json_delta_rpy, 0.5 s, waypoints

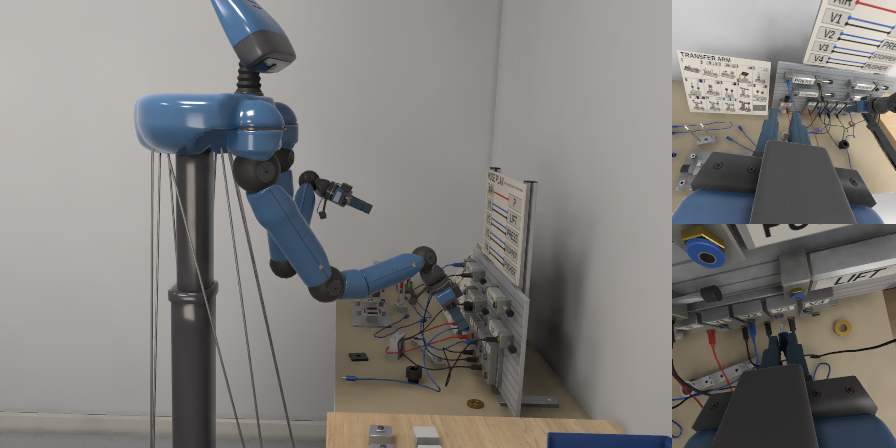R 646 52 181, 54 0 -84, 1 -100 0, 14. L 377 468 447, 92 -13 -38, -14 -99 1, 19. Base. Camera 286 -1824 785, -1 99 -17, 100 1 3

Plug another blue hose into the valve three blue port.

{"right": {"position": {"x": 15.4, "y": 6.8, "z": -60.2}, "rotation": {"roll": -0.3, "pitch": -0.3, "yaw": 0.0}, "grip": 0.00}, "left": {"position": {"x": -0.1, "y": 0.0, "z": -0.1}}, "base": {"forward": 0.1, "left": 0.0, "turn_left": 0.0}}
